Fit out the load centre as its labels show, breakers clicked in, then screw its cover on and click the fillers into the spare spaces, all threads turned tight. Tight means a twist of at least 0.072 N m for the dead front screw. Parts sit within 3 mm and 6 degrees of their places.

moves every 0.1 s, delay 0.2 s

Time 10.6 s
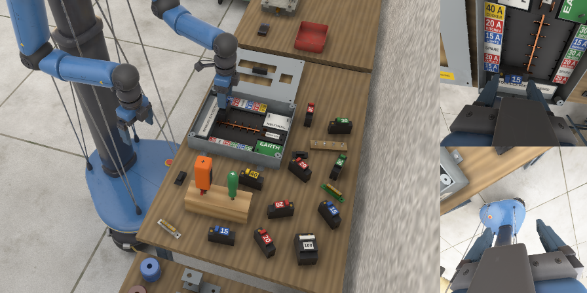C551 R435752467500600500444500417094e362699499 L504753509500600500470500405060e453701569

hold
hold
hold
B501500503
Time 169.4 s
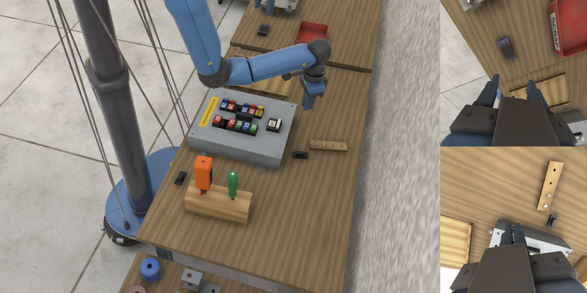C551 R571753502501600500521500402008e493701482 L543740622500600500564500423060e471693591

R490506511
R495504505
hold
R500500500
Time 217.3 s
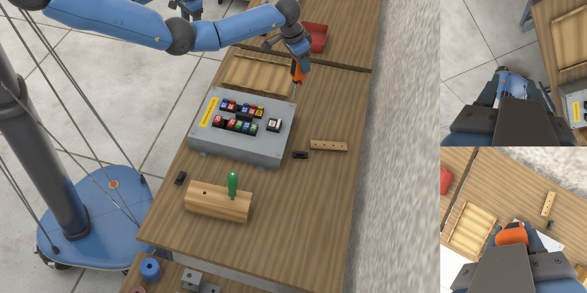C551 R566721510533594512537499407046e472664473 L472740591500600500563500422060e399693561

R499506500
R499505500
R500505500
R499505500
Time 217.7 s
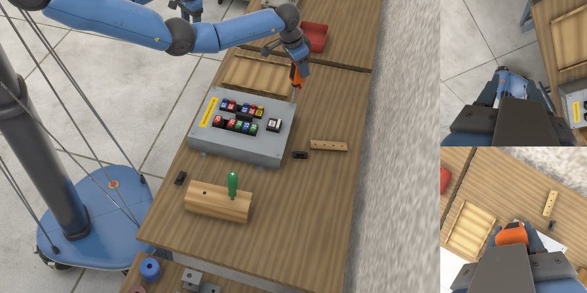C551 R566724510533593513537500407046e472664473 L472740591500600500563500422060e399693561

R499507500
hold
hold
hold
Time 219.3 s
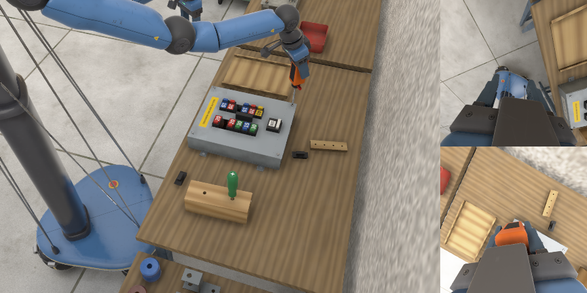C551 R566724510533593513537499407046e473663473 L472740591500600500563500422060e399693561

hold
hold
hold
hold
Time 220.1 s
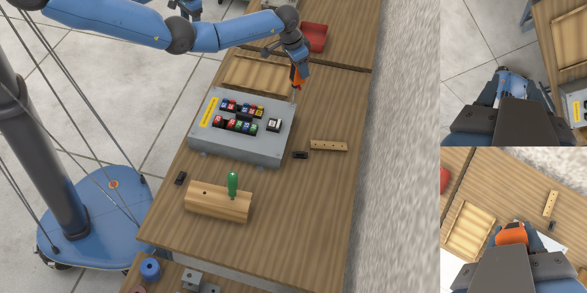C551 R566725510533593513537500407046e473663473 L472740591500600500563500422060e399693561

hold
hold
hold
hold
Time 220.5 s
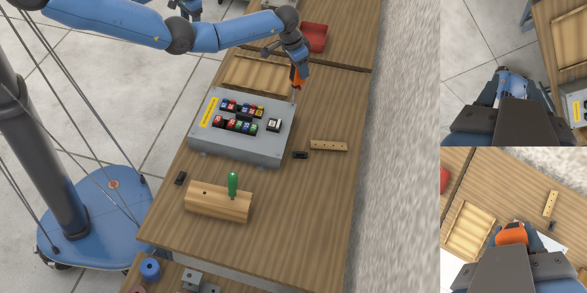C551 R566725510534593513537499407046e473663473 L472740591500600500563500422060e399693561

hold
R500507500
hold
hold
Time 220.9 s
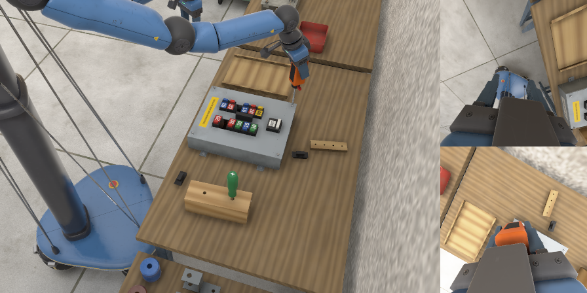C551 R566725510534593513537499407046e473663473 L472740591500600500563500422060e399693561

hold
R499507499
hold
hold
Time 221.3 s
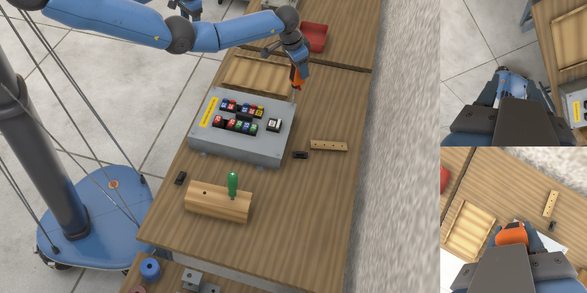C551 R566725510534593513538499407046e473663473 L472740591500600500563500422060e399693561

hold
hold
hold
hold
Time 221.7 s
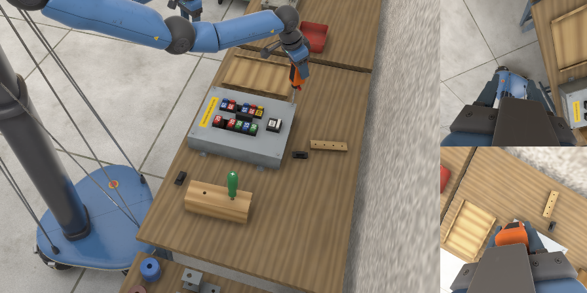C551 R566725510534593513539499408046e473663473 L472740591500600500563500422060e399693561

R500504499501501500500
R499500499500499500500
R500497499500497500500
R500495499500496501500
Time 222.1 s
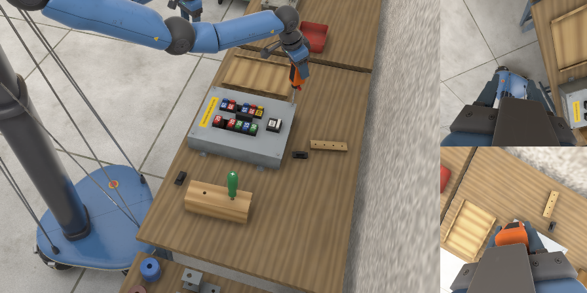C551 R566725510534593514540499408046e472664473 L472740591500600500563500422060e399693561

R499491500
R498488500
R498484500
R497481500500499499500
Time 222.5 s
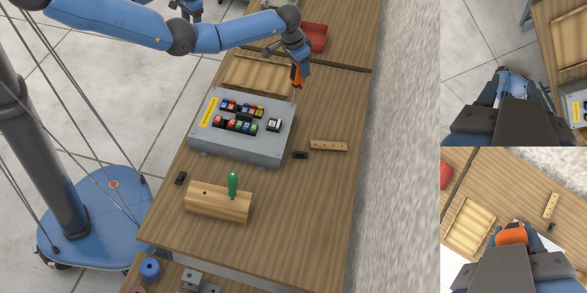C551 R566722510532594515543500410046e473664473 L472740591500600500563500422060e399693561

R489479503500498500500
R478480508500497500500
R465486512500496500500
R453493515500494500500
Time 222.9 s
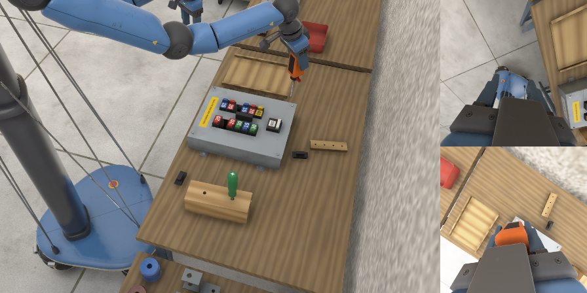C551 R561714512532593516545499411046e469669473 L472740591500600500563500422060e399693561

R449498517500493500500
R449501518500493501500
R449503517500493501500
R449504517500493500500
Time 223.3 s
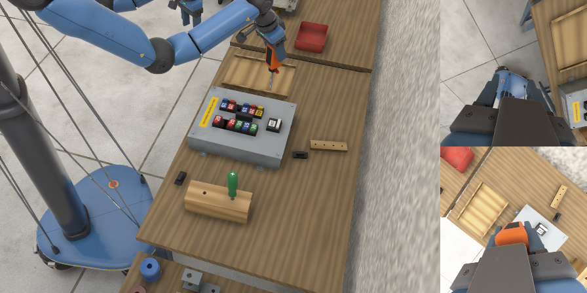C551 R540713519530593519554499416046e455682473 L472740591500600500563500422060e399693561

R449504517500493500500
R449503516500493500500
R450503516500493500500
R453503516500494501500
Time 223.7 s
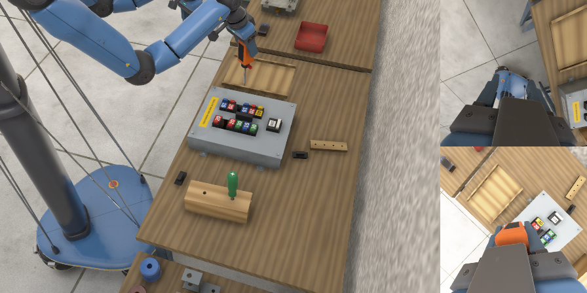C551 R518714526529593522562499422046e440691471 L472740591500600500563500422060e399693561

R459504514500495501500
R467505511500496500500
R477506508
R486506504500499500500
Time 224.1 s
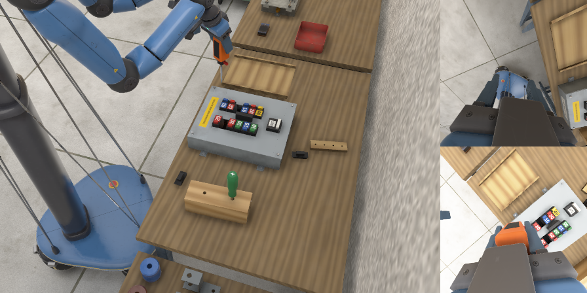C551 R500716531527593524568499427046e430695470 L472740591500600500563500422060e399693561

R494503501
hold
hold
hold
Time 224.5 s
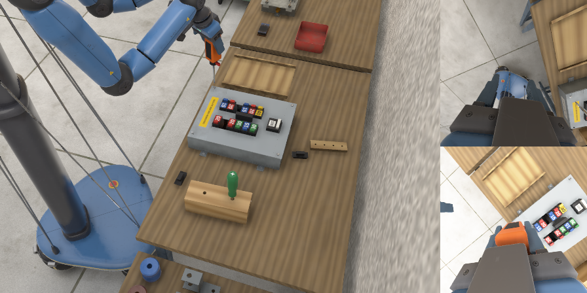C551 R496718533527593524569499427046e427696469 L472740591500600500563500422060e399693561

hold
R499501500
R499504500501499500500
R499507500
R499508499
R499507499
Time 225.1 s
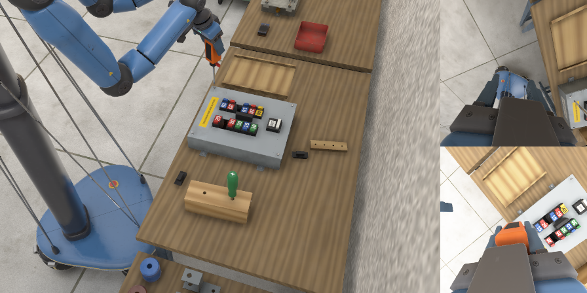C551 R496720533526593525569500428046e427696468 L472740591500600500563500422060e399693561

R499506500
R499506500
R499506500
R499505500
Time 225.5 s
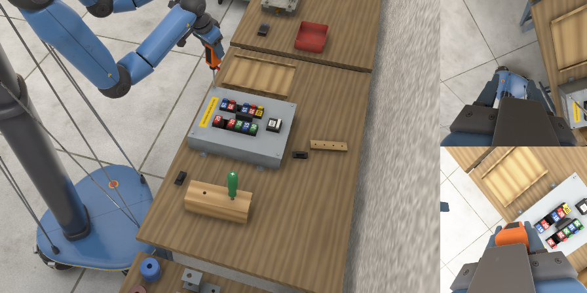C551 R496724532526593525569499428046e426697467 L472740591500600500563500422060e399693561

R500507500
hold
hold
R500507500
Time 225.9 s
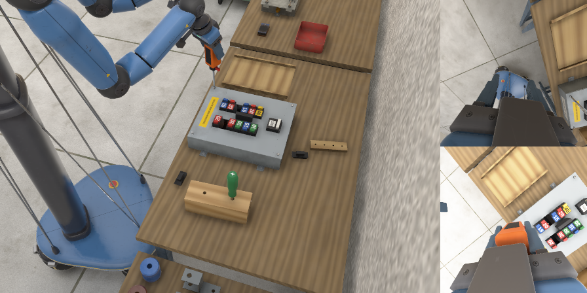C551 R496724532527593525569499428046e426697467 L471740591500600500563500422060e399693561

hold
hold
R500507500
hold
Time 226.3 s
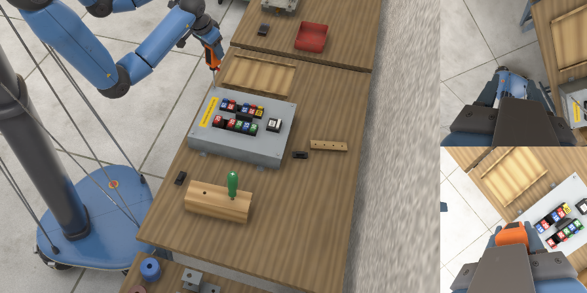C551 R496724532527593525569499428046e426697467 L472740591500600500563500422060e399693561

hold
hold
R500507500
hold
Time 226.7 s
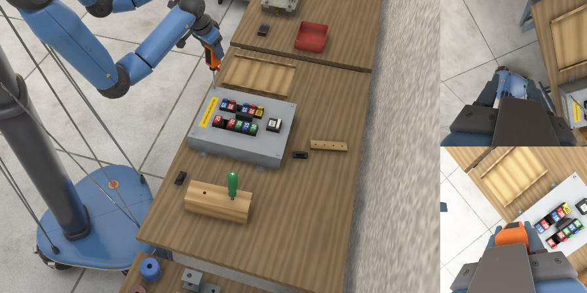C551 R496724532527593525569499428046e426697467 L472740591500600500563500422060e399693561

hold
hold
R500507500
hold
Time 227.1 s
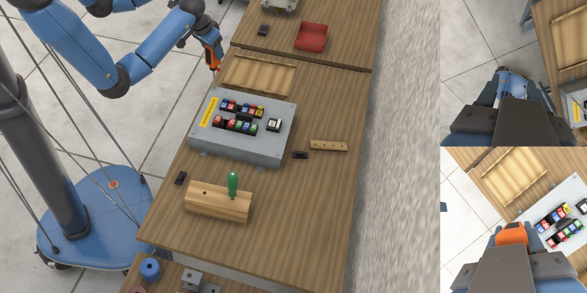C551 R496724532527593525569499428046e426697467 L472740591500600500563500422060e399693561

hold
hold
R500507500
hold
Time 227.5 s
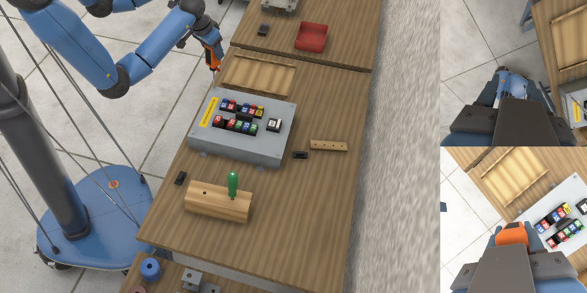C551 R496725532527593525569499428046e426697467 L472740591500600500563500422060e399693561

hold
hold
R500507500
hold
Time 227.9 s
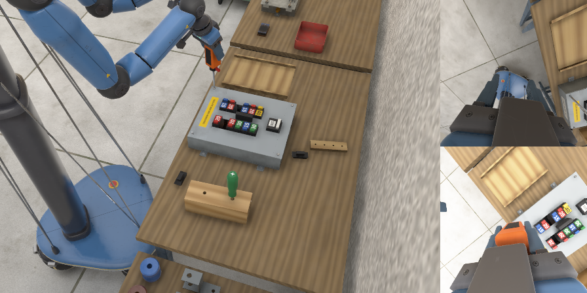C551 R496725532527593525569499428046e425697467 L472740591500600500563500422060e399693561

hold
hold
R500507500500501501500
hold
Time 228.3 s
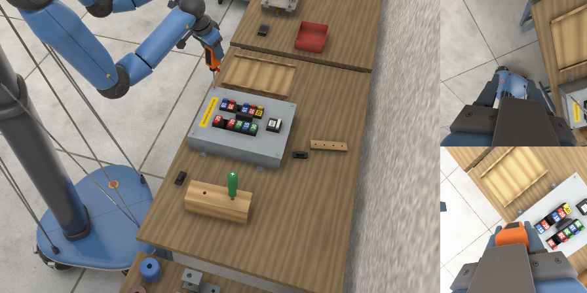C551 R496725533527593525570499428046e425697467 L472740591500600500563500422060e399693561

hold
hold
hold
hold
